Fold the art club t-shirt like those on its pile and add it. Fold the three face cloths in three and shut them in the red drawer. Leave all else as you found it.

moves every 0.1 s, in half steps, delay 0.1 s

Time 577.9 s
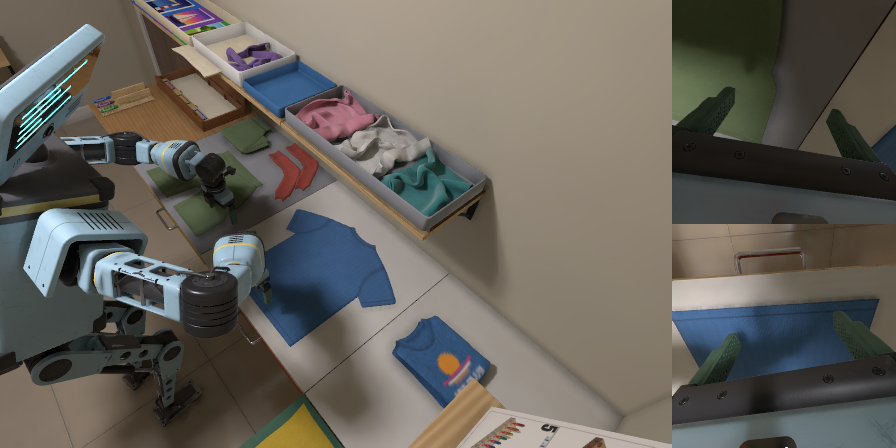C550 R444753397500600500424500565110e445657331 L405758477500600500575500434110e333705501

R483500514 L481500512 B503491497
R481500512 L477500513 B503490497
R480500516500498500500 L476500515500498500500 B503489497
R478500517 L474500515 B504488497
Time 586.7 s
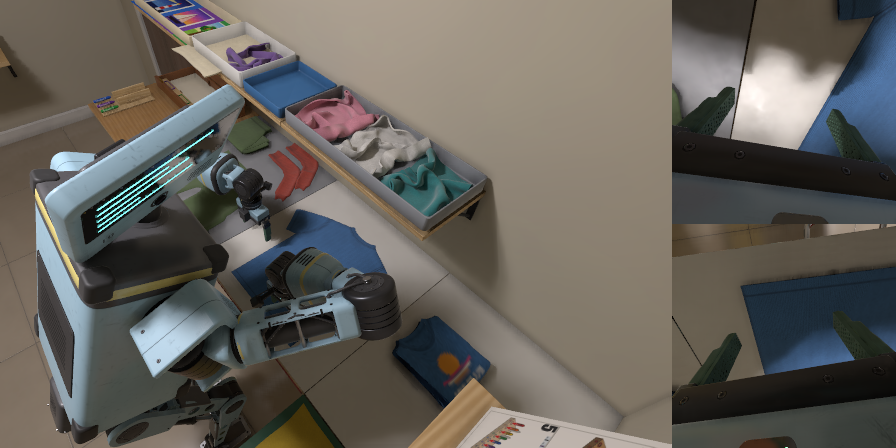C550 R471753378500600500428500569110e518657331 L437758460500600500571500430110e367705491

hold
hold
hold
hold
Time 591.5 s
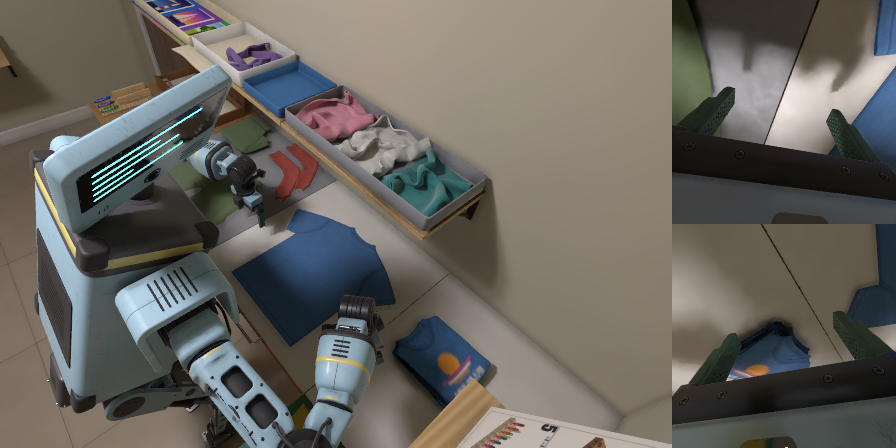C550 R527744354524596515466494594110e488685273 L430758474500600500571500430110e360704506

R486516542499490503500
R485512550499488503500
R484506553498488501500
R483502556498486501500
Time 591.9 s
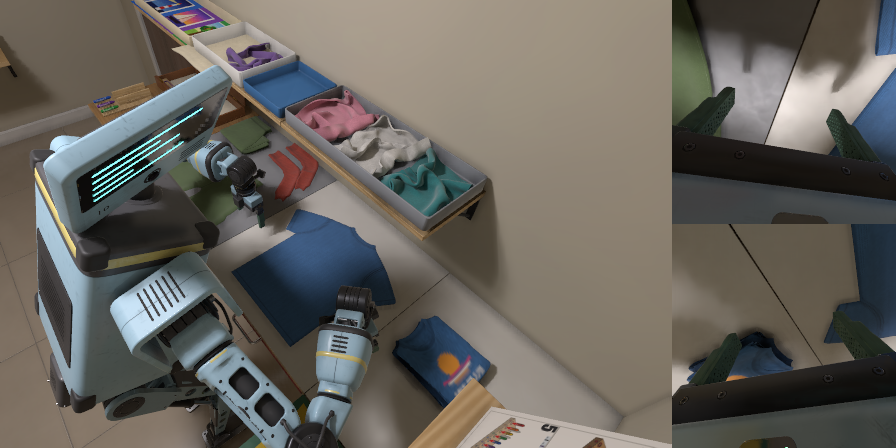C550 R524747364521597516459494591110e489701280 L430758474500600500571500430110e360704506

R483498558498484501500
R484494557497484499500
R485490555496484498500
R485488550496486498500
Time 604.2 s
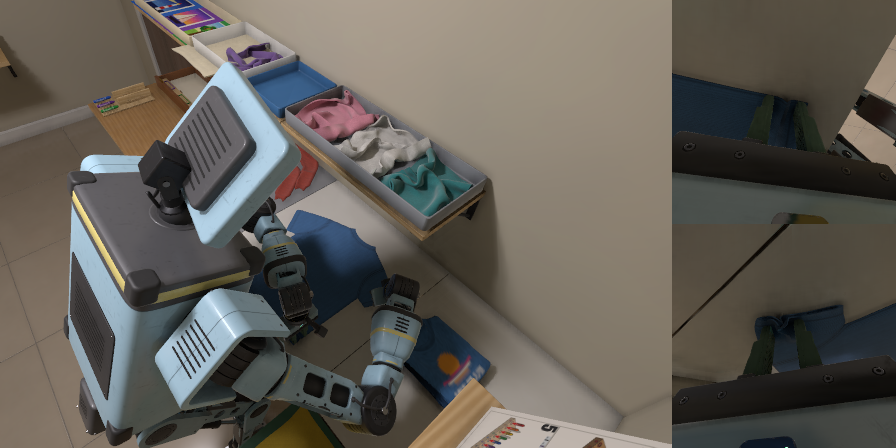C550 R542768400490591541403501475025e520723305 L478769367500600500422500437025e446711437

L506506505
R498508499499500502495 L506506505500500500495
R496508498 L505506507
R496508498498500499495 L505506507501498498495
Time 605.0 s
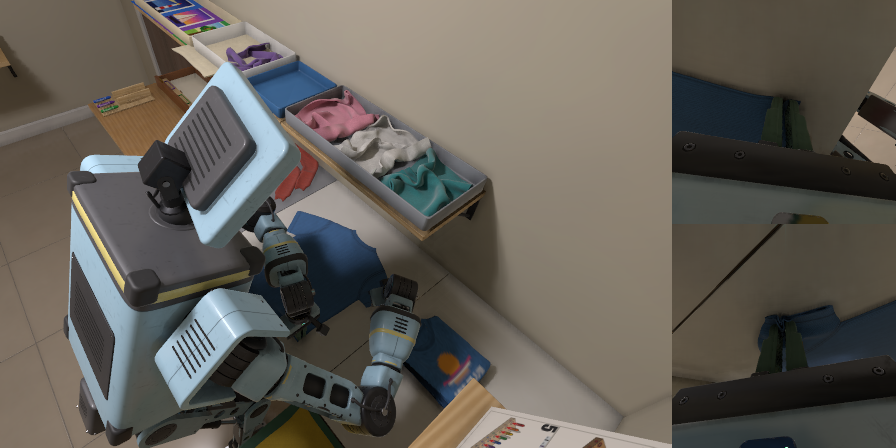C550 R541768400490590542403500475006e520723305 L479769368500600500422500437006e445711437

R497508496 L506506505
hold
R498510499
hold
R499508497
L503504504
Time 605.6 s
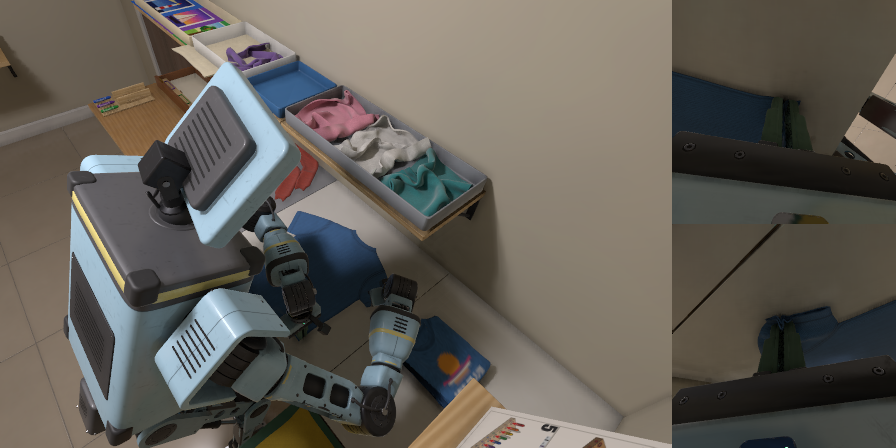C550 R541768400490591541403501475003e520723305 L480769369500600500422500437006e445710437

hold
L501506503500500500495
hold
hold
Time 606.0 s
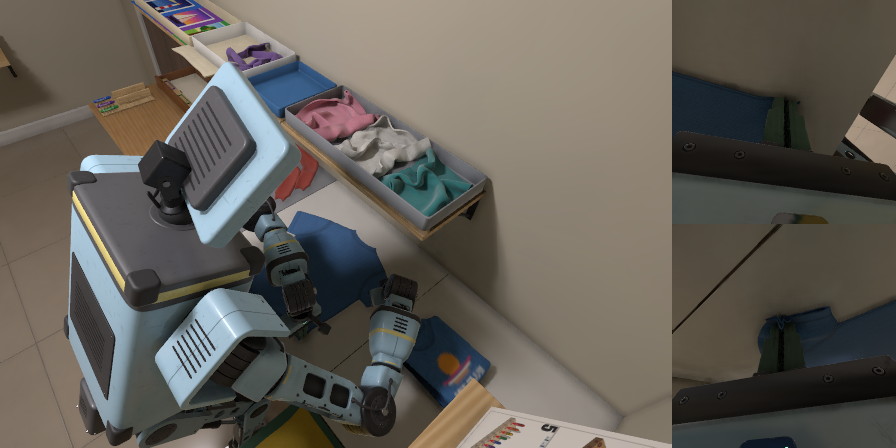C550 R541768400490591541403500475003e520723305 L480769369500600500422500437003e445710438

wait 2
R498504499498500499500 L501502503
R497500501496500498500 L500500504499498497500
R499496502495500497500 L500496504497498496500
R498490504494500495500 L499492502497500496500
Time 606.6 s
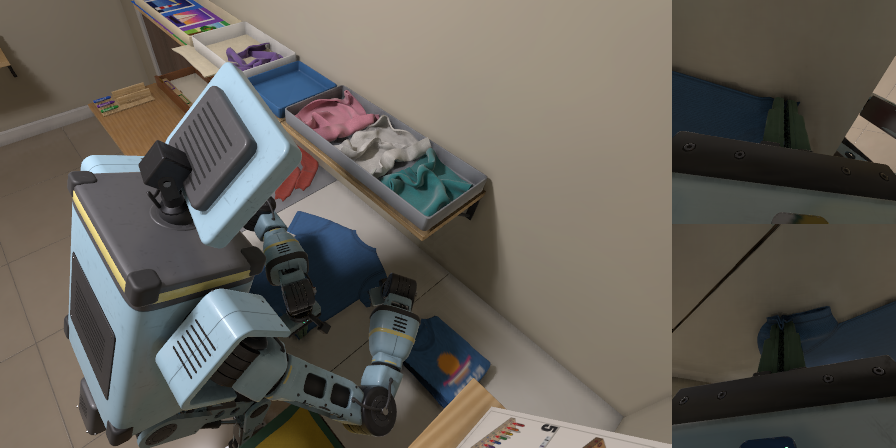C550 R540768400490591540403501475003e520723305 L480769369501600499423500436003e445711438

R496486503494500495500 L500488500496500495500
R495482504494500495500 L499488502494500495500
R494480508492500494500 L498488504493500496500
R490480511490500493500 L495486504493500496500
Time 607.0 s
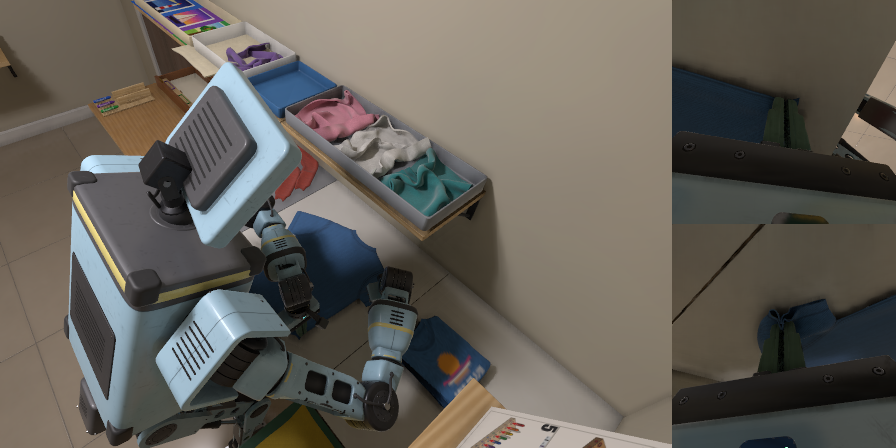C550 R540765401494593535403504475003e522722307 L480767370504600496423501437003e444710441

R490480511488500492500 L495484506494500495500
R489480512488500492500 L494484508492500494500
R489478517488500492500 L492486507492500494500
R484480521490500493500 L491488509494500495500
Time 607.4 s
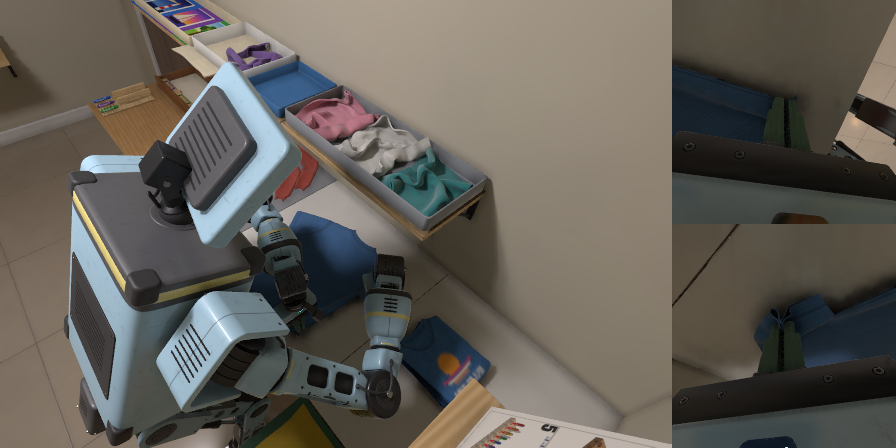C550 R537760403500596528404508474003e523721312 L479763371509599490423500437003e442710446

R480480526491500491500 L490488511494500495500
R476482528489500490500 L489486512492500494500
R475484527488500492500 L488486514492500494500
R475484527488500492500 L487488516492500494500
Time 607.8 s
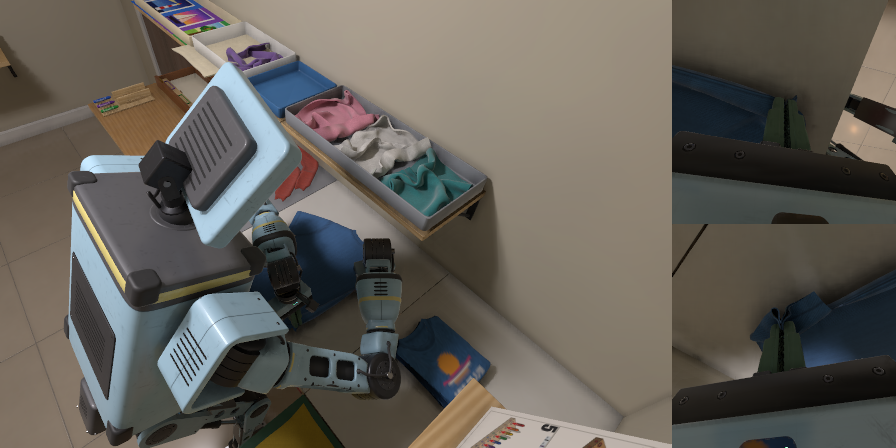C550 R533756409507598520404512474003e524720321 L477760374513598485423501437003e439711452

R476484528488500492500 L487490516492500494500
R475486530490500493500 L485492515494500495500
R474488534491500491500 L485492517494500495500
R471488534489500490500 L486492518492500494500
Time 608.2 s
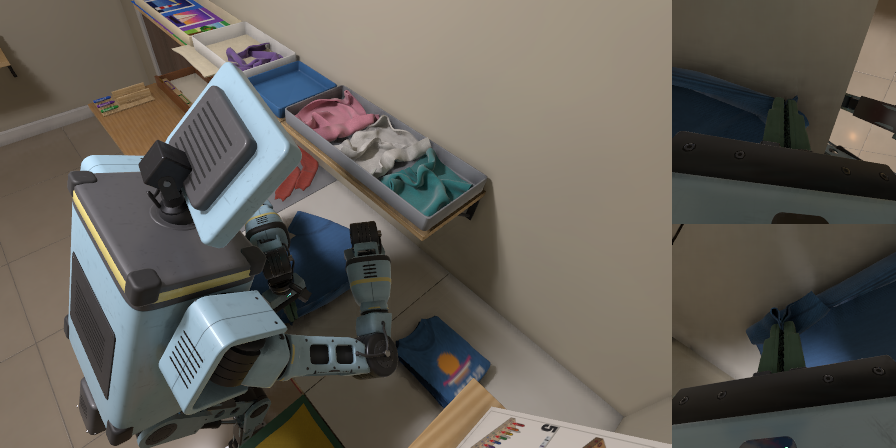C550 R527753415512598513405515473003e523718332 L474758377518596480423501437003e434711458

R473490535489500490500 L486494518492500494500
R474496534490500493500 L486494518493500496500
R484500521 L493496510495500497500
hold
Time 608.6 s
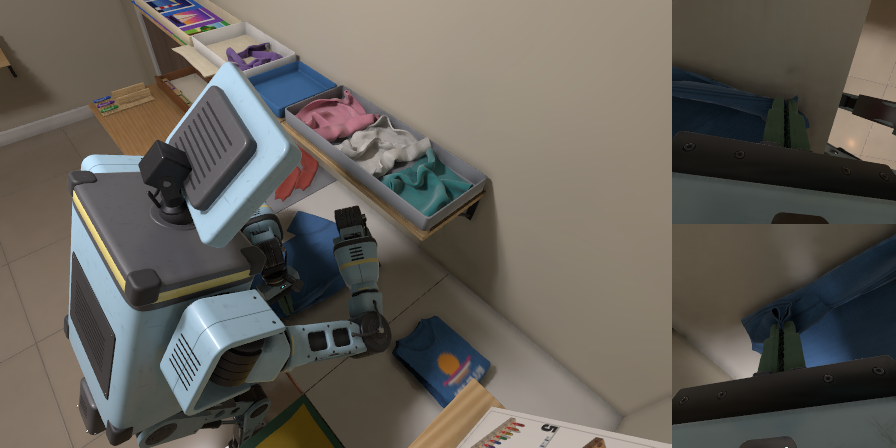C550 R522751422518598505406519471003e521716344 L471756381522594474423500436003e428712464

R500500500
hold
hold
hold
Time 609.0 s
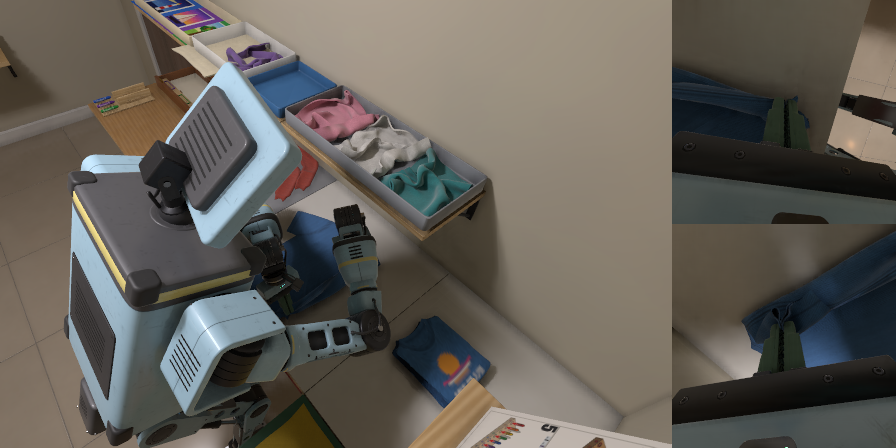C550 R522751423518598505406519471003e520716345 L471756381522594474423500437003e427712465

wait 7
R499500502
hold
hold
hold
R488502514496498495500e501484521 L494500508497500496500
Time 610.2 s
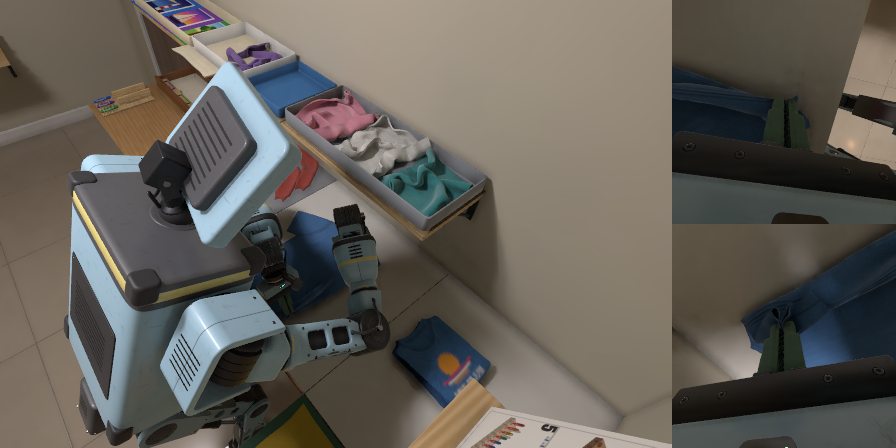C550 R521751423518598505406519471003e520716346 L471756381522594474423500437003e427712465

R476502528491498491500e498470542 L487500516494500495500
R471500534489500490500e495464554 L484500521492500494500
R471500534488502492500e488468553 L485500519492500494500
R472502533490500493500e481474553 L487500516492500494500
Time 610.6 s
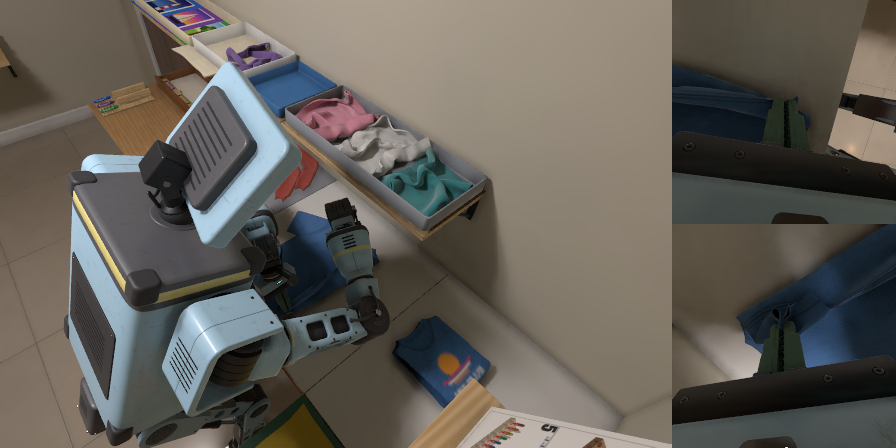C550 R517751428523597500407522470003e520711353 L469756384525592470423501437003e422713469

R473502531490500493500e478476552 L488500514494500495500
R474504532491500491500e479474550 L487502516494500495500
R475506530491500491500e474478550 L487504516492500494500
R476510528488500492500 L487506516492500494500
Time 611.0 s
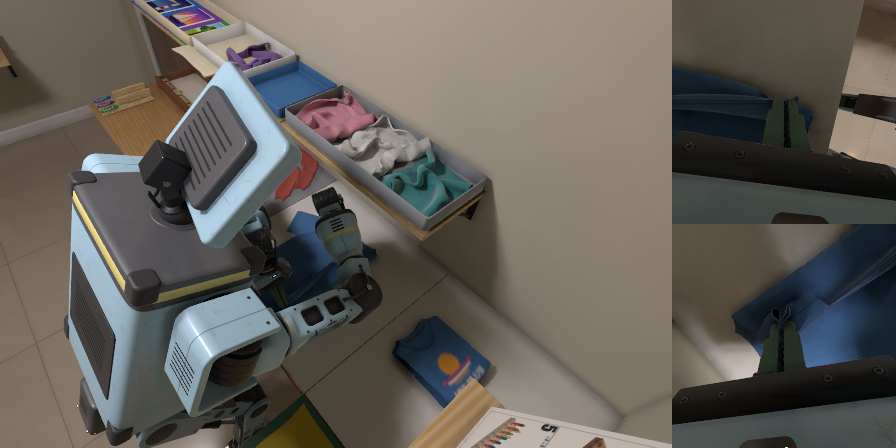C550 R512752435529595493409525468003e515705364 L466757387529589466423501437003e415714474

R479512527488500492500 L490508515492500494500
R480516526491498491500 L489510512492500494500
R482518522491498491500 L491512509492500494500
R485518519491500491500 L494512508494500495500
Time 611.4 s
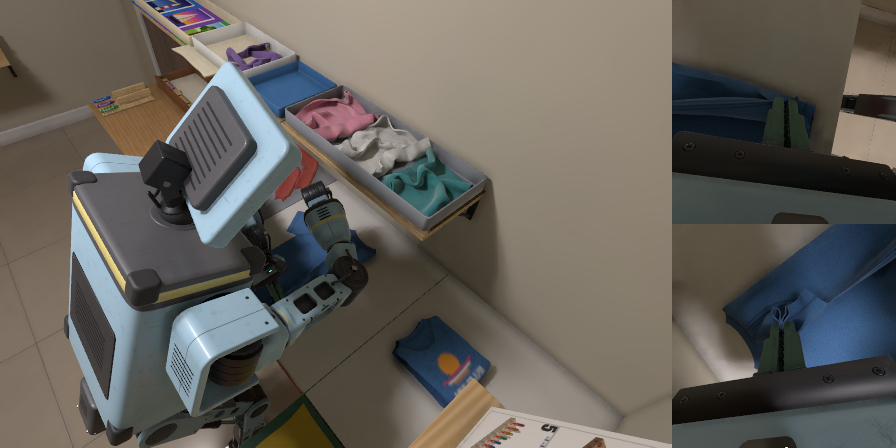C550 R507755441535593485410528466003e507703374 L463758390533586460423501437003e406716478

R490516515491500491500 L494512508494500495500
R491518513490500493500 L495512506492500494500
R490518511490500493500 L495512504492500494500
R491518509493500492500 L495512504494500495500
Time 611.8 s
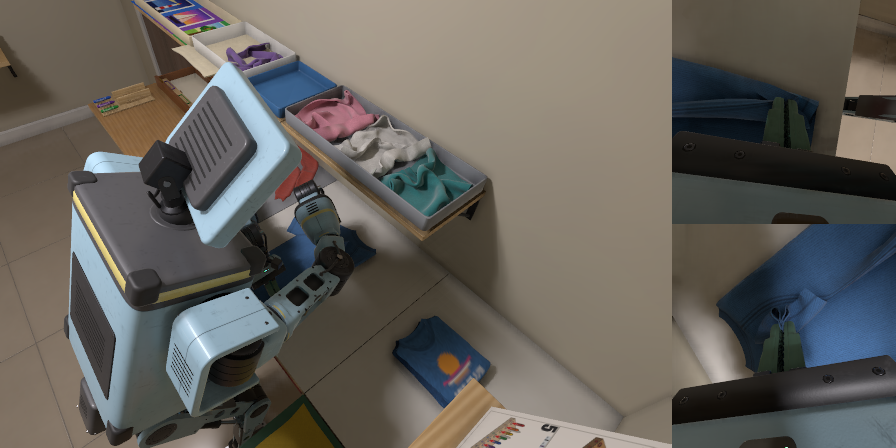C550 R504759444541588477412531464003e496703382 L462761392537581455423501437003e397718480

R494516508493500492500 L496510503496500495500
R495514504494498495500 L499510502496500495500
R496512503496498495500 L499510502495500497500e489500503
R497510501497500496500 L499508502496498498500e492498503
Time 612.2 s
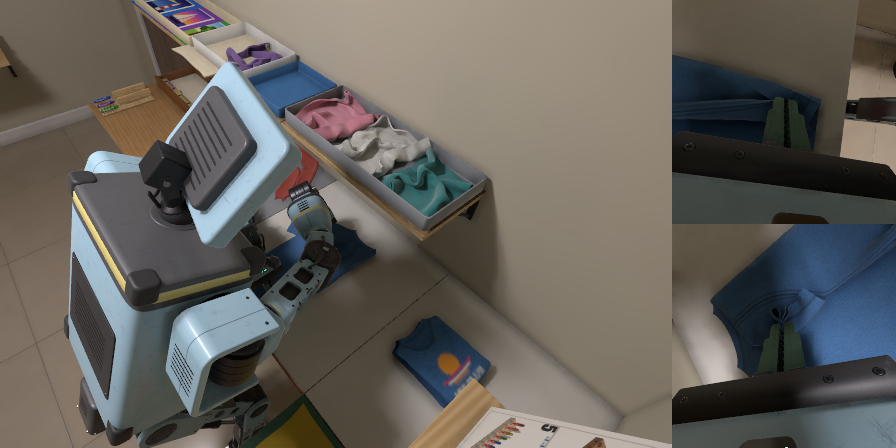C550 R503762446545585473414533462003e491703385 L461763392540578452423501437003e394718481

R497506501496500498500 L500506500
R499502502498500499500 L500504500498500499500
R500502500
hold
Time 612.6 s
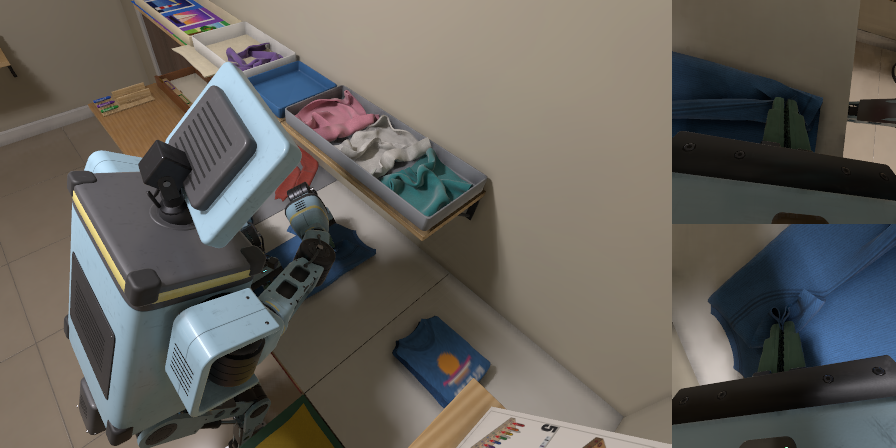C550 R502764446546584471414534461003e488703387 L461765392541577451423501436003e393718481

hold
hold
R502496501 L501494498499500497500
R503490499498500499500 L502486496497500496500
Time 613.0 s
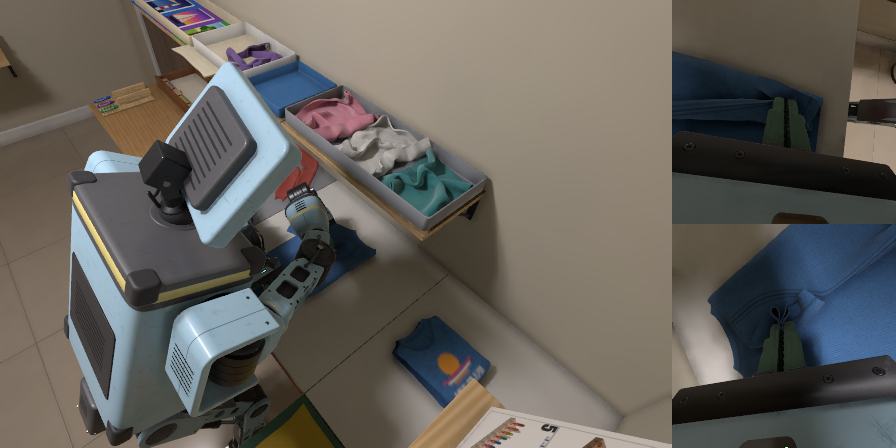C550 R502764446546584472414534461003e489703387 L461764392541577451423501436003e393718481

R504482497496500498500 L503480495494500495500
R504480497497500496500 L504476493492500494500
R505480496497500496500 L505478491492500494500
R505482496497500496500 L506480489492500494500
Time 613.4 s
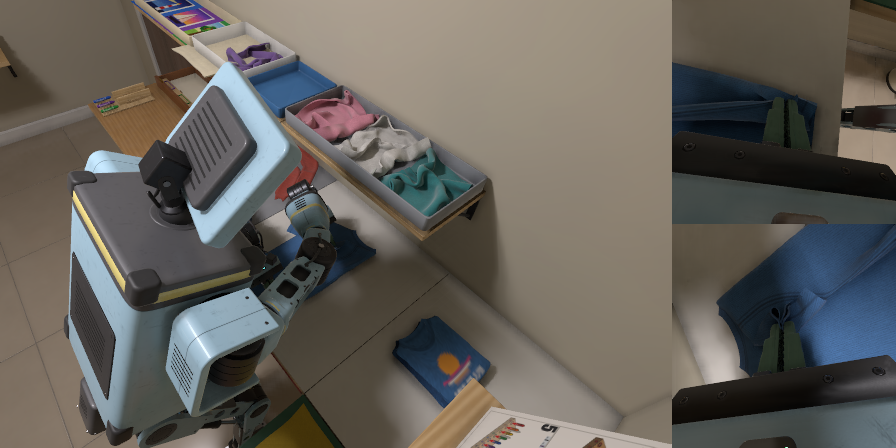C550 R503760445548583470415535460003e489702387 L462760391544573447423501436003e392718482

R505484496496500498500 L506482489492500494500
R505488496495500497500 L505484491490500493500
R505492496 L505490491490500493500
R503494495497500496500 L506494489492500494500
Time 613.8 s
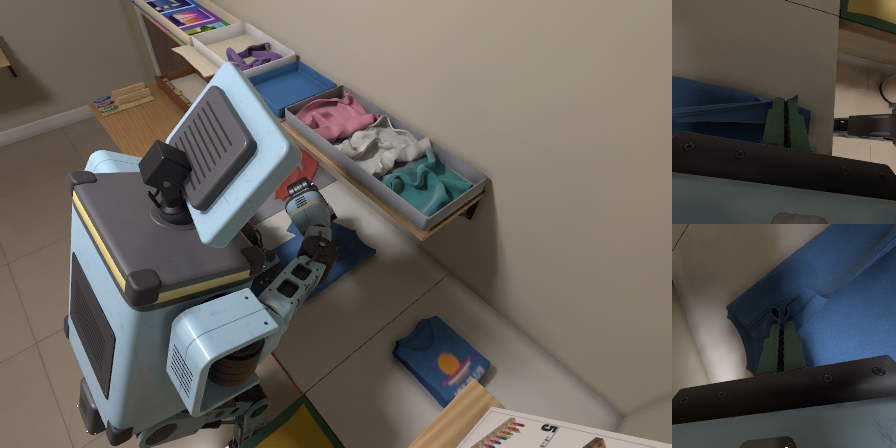C550 R504757444549581468416535459003e490700387 L463756389548567443423501436003e390718482

R505496496497500496500 L506498489492500494500
R504500497496500495500 L506498489492500494500
L503500490492500494500
R500500500 L504502488492500494500
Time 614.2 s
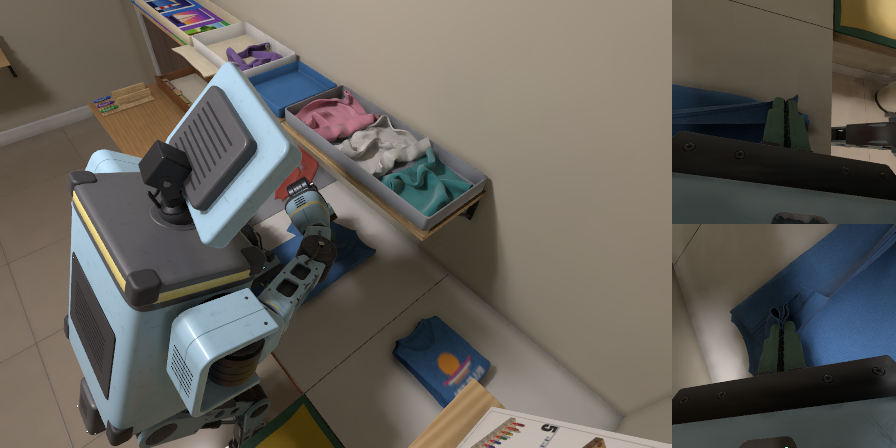C550 R505756443551579466416536459003e489700387 L464756387551561439423501436003e389720481

R501500498 L506504489492500494500
L506506489492500494500
L505506491494500495500
L504504493496500495500
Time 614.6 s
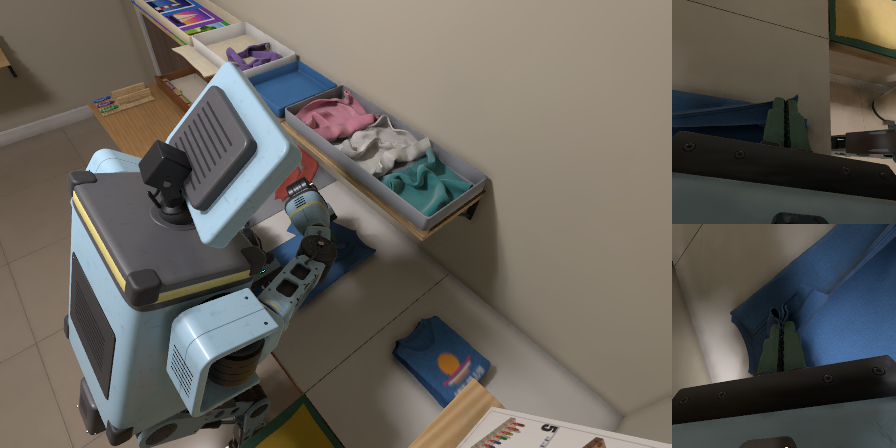C550 R505756443551579466416536459003e489700387 L466757385554555436423501436003e387723479

hold
hold
hold
L495500506
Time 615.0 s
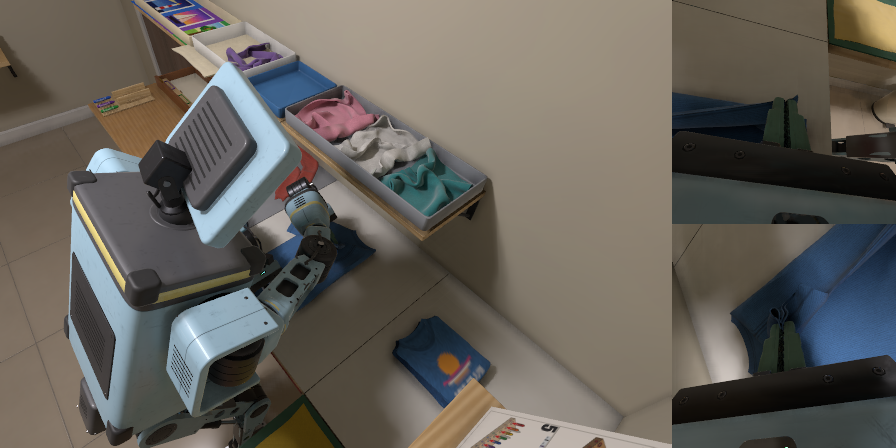C550 R505756443551579466416536459003e489700387 L466757384554553435423501436003e386724478

L489500512
L490500511
hold
hold
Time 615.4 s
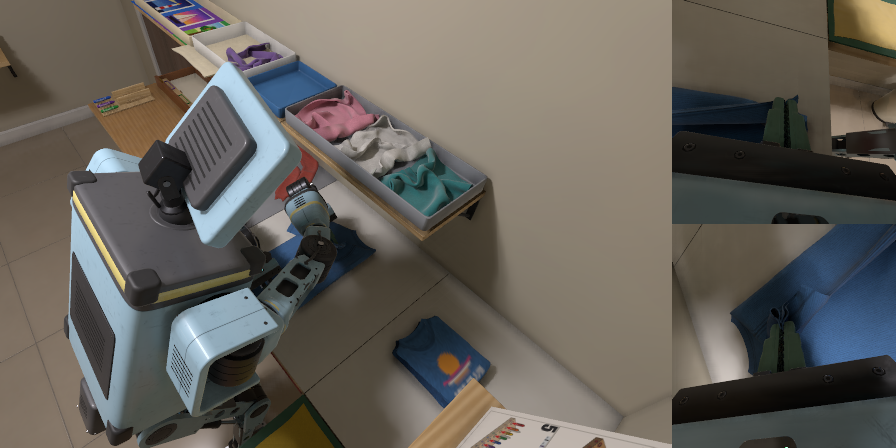C550 R505756443551579466416536459003e489700387 L464757386554553435423501436003e384723480

hold
R494502508505500503500 L494500508
R487504516510500507514 L485498519500500500515
R484504521514500512509 L480500526500500500509
R484504523518500514520 L477502526499500502518
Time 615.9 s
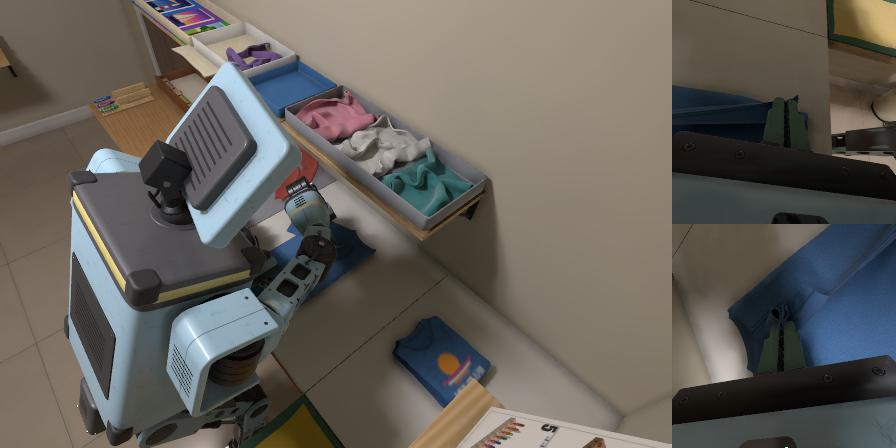C550 R503757445548582469415535460012e490700387 L462757388554553435423501436014e381720482

R482500522519500516500 L476498528503500504500
R478494520517500515522 L478490529510500507519
R474488520519500515500 L479484527514500512500
R472484519519500515505 L481478524518500514505
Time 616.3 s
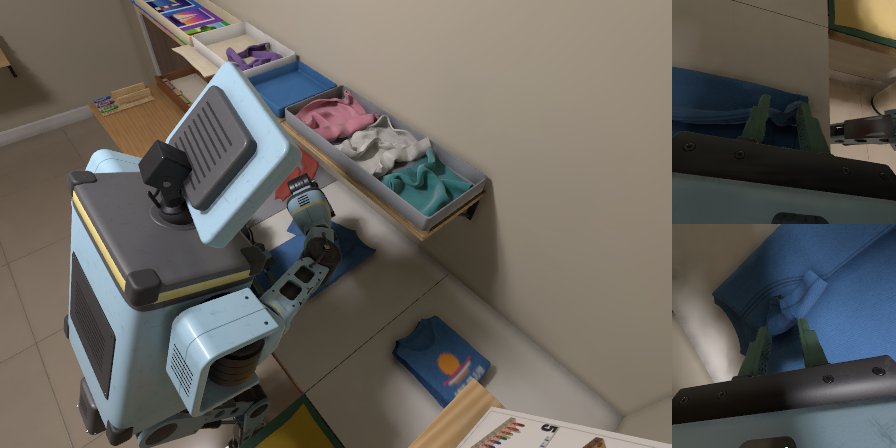C550 R499757450539590479412531464035e492701386 L458756394553557437423501436035e377716485

R475482514520500517500e530500482 L484474519519500516500
R478482509519498516500 L488474514519500516500
R487488502512500511500 L494484508512502511500
hold
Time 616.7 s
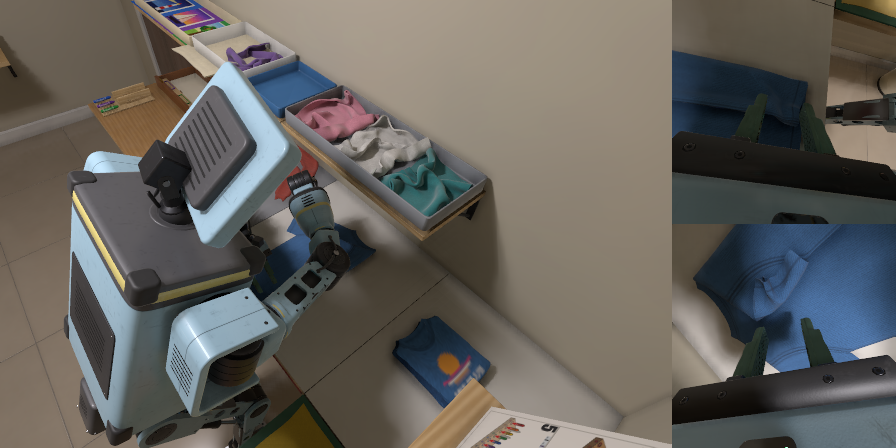C550 R494753453529596493409525468040e498701382 L454751398546570445423501436040e381710488

L500500500
hold
hold
R505500496499498502500 L499500506502500501500
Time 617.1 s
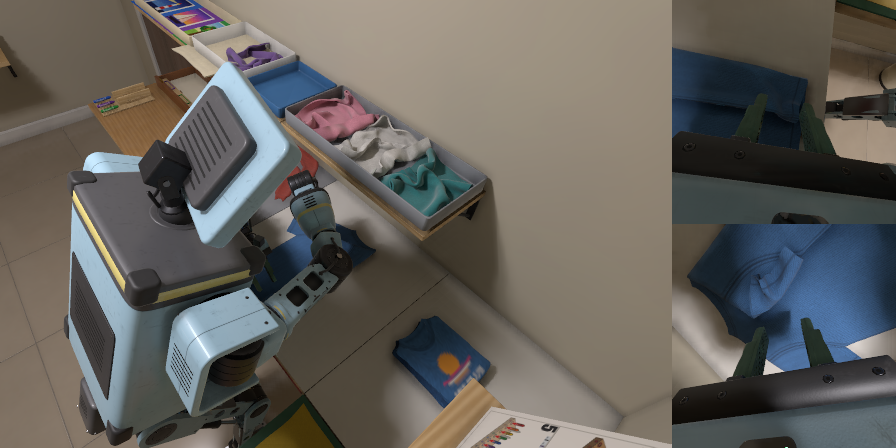C550 R493753453527596495408524469040e499702381 L454750399544572447423500437040e382709489

R508500493500496504500 L497500514504500502500
R510502489502494505500 L494500520506500505500e499480511
R512502486501492507495 L493498526508500506500e499474511
R515502483500492509500 L492498532508500506500e492474512
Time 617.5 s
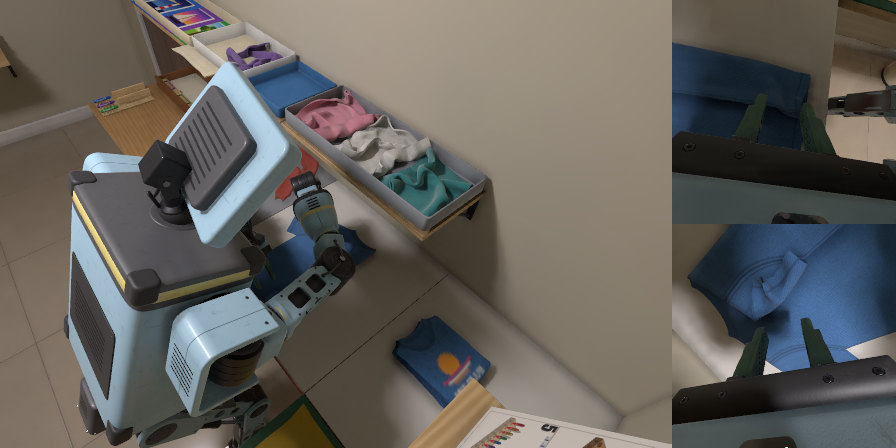C550 R494753452524597496408522466040e501703379 L453750401543574448422501437040e382706490

R517502480500492509500 L491502538510500507496e489472512
R518504478499490511500 L490502542512500508500
R518502478501488512495 L489498546511500510496
R518504478501488512500 L490498549511500510500
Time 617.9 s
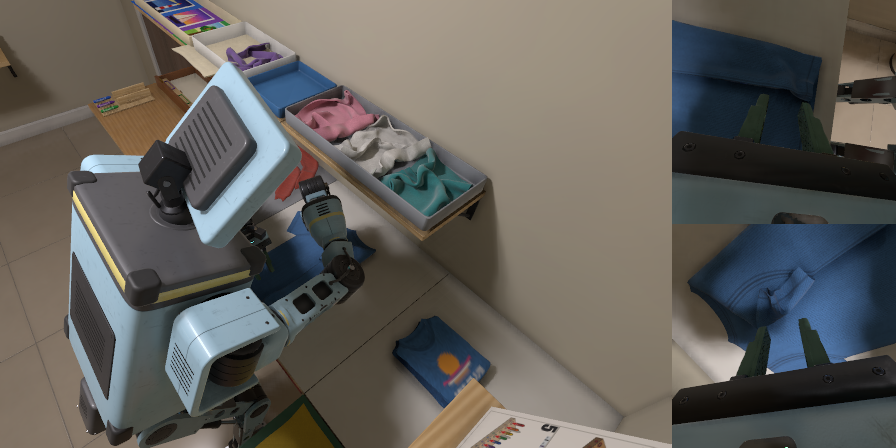C550 R498753447518598497410515460035e507704374 L451750409539580454423501437036e379700492

R519502481501488512494 L492500550512500508500
R517502480501488512500 L489500551512500511500
R516502479501488512500 L489500551512500511500
R515502481501490512500 L492502550513500509500
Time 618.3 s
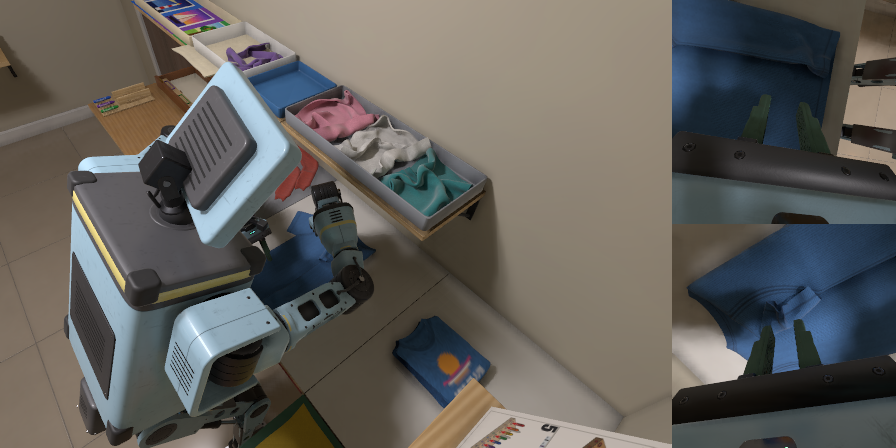C550 R502753443509600500413508452024e512706368 L449750420532586461422501437032e376694494

R514502482501490512500 L492502550512498511500
R513502484500492509500 L493500553511490513500
R513504484499494506500 L492500554511482514500
R513508484 L493500557512476515500
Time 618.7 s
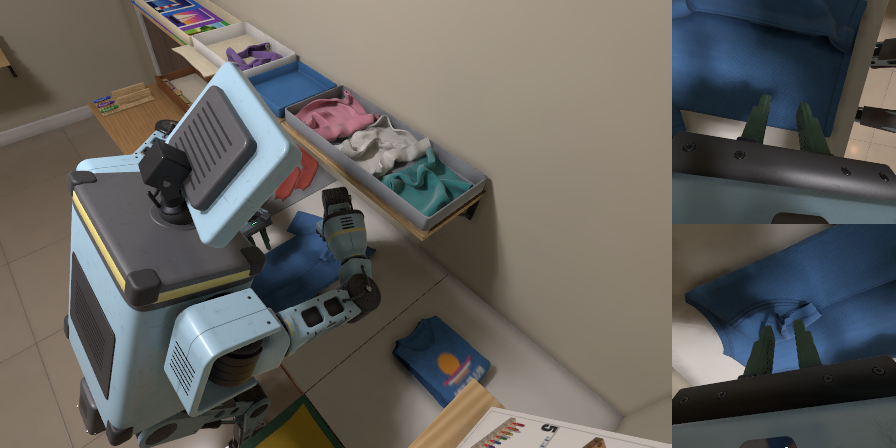C550 R505754439501600500416501446024e515707363 L447750431526592470424500435032e373690495

R511510483 L494502560511472517500
R513512484 L493500562511470517500e498480504
R512514486 L491498561511470517500
R509516487 L490498562512470520500
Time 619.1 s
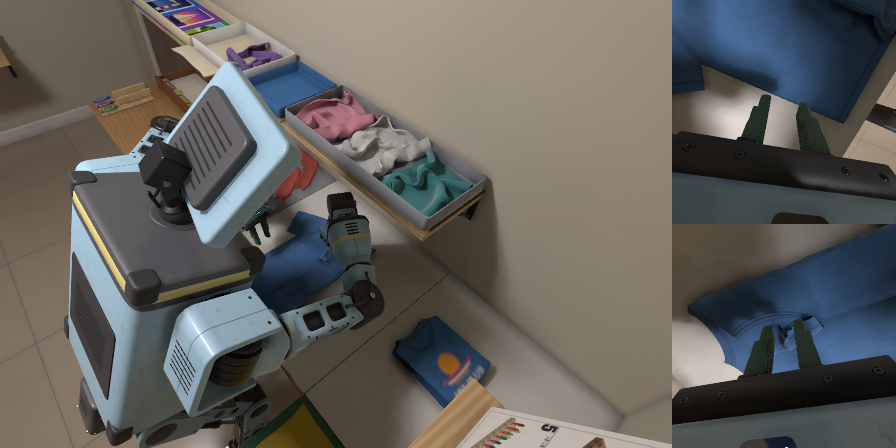C550 R507756435500600500417500445024e517708359 L446750444519596482439498421032e371687496

R511516488 L491498561510470519500
R510518489 L491498561511470517500
R506518492 L489498560511470517500
R505516496 L489498555511470514500
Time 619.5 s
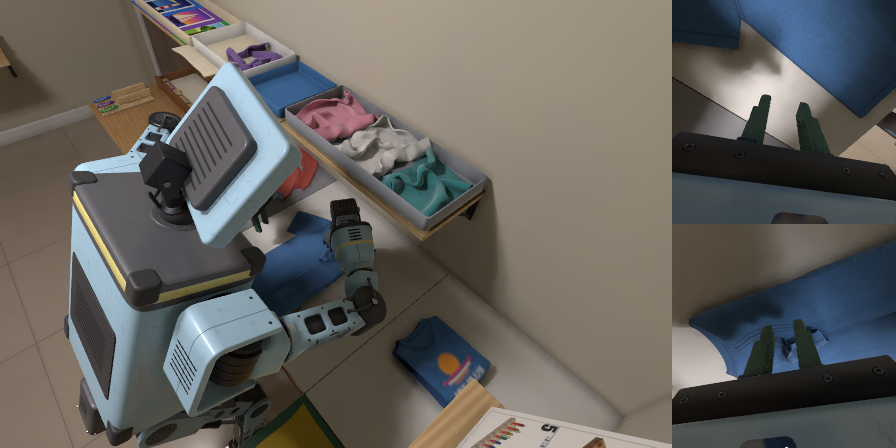C550 R510760433500600500417500445024e518710356 L443750457509599493459498409032e371684496

R502516496 L490500554511470510500
R500516500 L492500554507472504500
R499514502 L495500554504472497500
R498512504 L495500549503474495500
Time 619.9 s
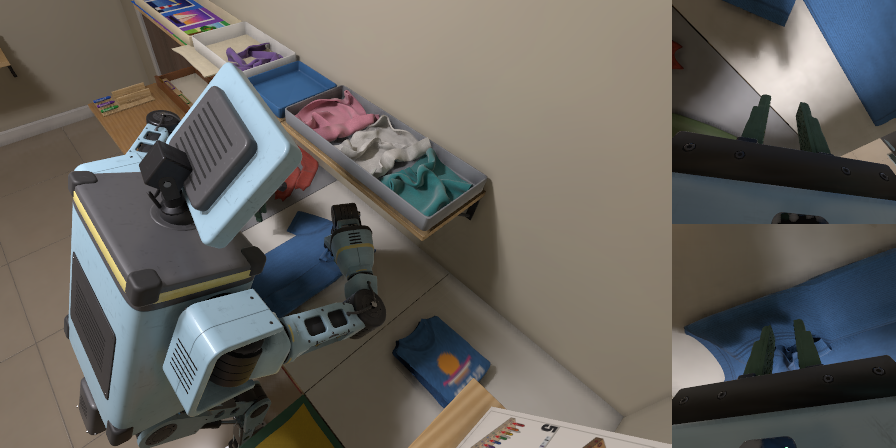C550 R510763432500600500417500445024e518712355 L441749469502600501480501402032e369683496

R498514504 L495500545504476493500e474490498
R495512504 L497500537503478495500
R495510504 L497500532505482496500
R495508504 L496502525504486497500
